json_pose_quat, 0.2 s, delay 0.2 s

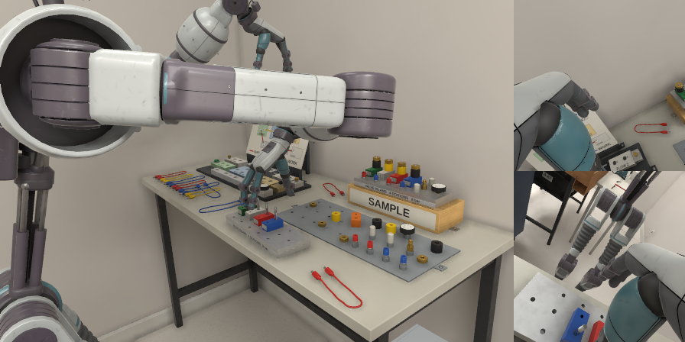R 536 -53 976, 0 0 -100, -99 11 0, 119, tips 21 -14 152, 34 130 154, 9 130 155. L 752 159 1325, 0 0 -100, -100 0 0, 119, tips 22 14 152, 30 -130 154, 6 -130 154. Camera -125 -869 1372, 58 76 -29, 78 -62 -7
{"right": {"position": [0.536, -0.053, 0.976], "rotation": [0.000, 0.666, -0.746, 0.000], "gripper": 0.119, "thumb": [0.021, -0.014, 0.152], "index": [0.034, 0.130, 0.154], "middle": [0.009, 0.130, 0.155]}, "left": {"position": [0.752, 0.159, 1.325], "rotation": [0.001, -0.706, 0.708, -0.002], "gripper": 0.119, "thumb": [0.022, 0.014, 0.152], "index": [0.030, -0.130, 0.154], "middle": [0.006, -0.130, 0.154]}}

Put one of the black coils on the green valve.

{"right": {"position": [0.569, -0.078, 0.975], "rotation": [0.000, 0.691, -0.723, 0.000], "gripper": 0.099, "thumb": [0.021, 0.002, 0.153], "index": [0.034, 0.117, 0.155], "middle": [0.009, 0.121, 0.155]}}
